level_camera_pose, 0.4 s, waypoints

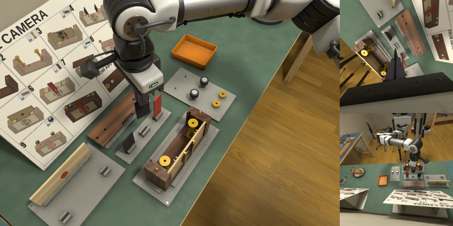R -60 477 338, 0 100 0, -59 0 81, 3. Camera 636, 1 85 53, 100 -1 0
R485619335500600500441500581003

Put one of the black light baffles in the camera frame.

R489617334500600500457500590000
